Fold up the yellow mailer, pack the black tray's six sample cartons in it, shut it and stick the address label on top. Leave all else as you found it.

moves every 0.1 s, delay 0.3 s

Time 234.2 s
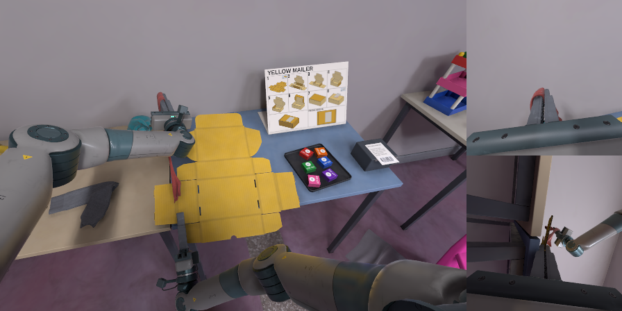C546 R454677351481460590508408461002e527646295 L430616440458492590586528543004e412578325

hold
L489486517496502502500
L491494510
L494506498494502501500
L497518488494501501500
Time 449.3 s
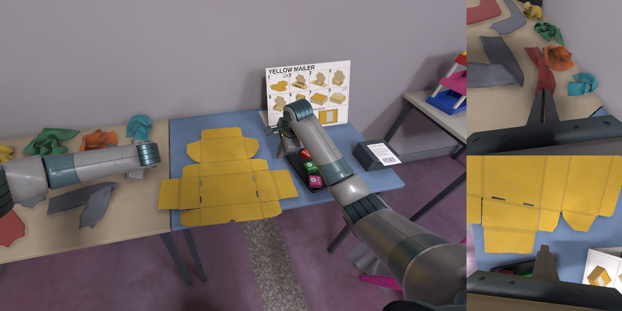C547 R547668406497597523487477596000e585629318 L399665392440566545510450586005e384586305

L525517489496505510500
L521515490496505509500
L516511492497504508500
L509507494
hold
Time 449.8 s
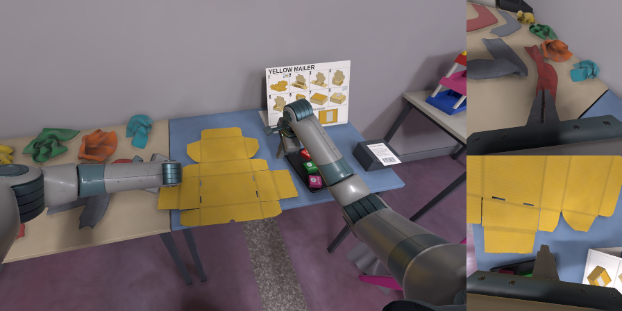C547 R547668406497597523487477596000e585629318 L411674386434558547526459587005e398593310

hold
hold
hold
hold
hold
L498499499
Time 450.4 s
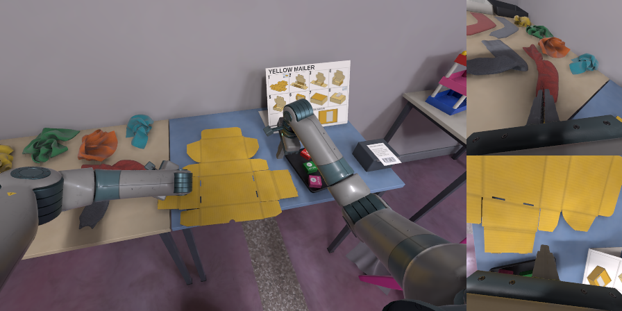C547 R547668406497597523487477596000e585629318 L415677385432556548531463588005e400595310

hold
hold
hold
L499499499500500500526
hold
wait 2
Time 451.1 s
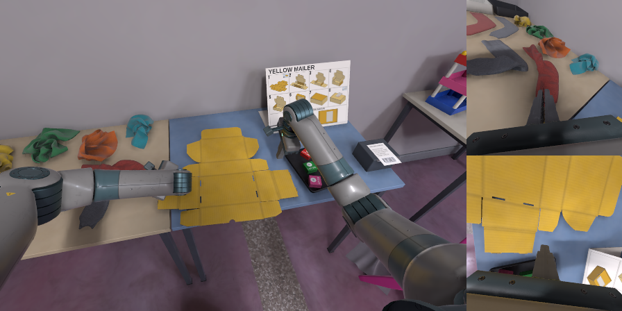C547 R547668406497597523487477596000e585629318 L414677385432556548531463588010e400595310

L500499499500500500515
hold
L501498499
L505495495
L511491491
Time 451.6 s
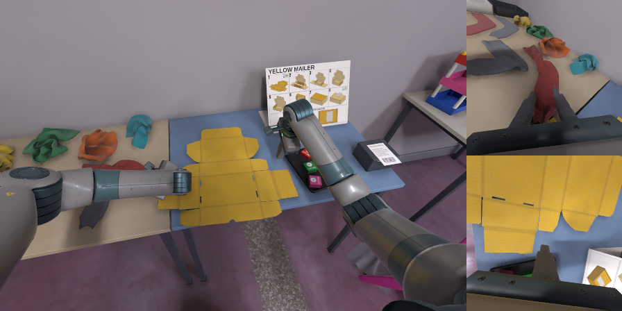C547 R547668406497597523487477596000e585629318 L414677385432556547531463588046e400595310

L517487488
L521484486
L522482486500499498500
L520482486500497495500
L516481487501491488500
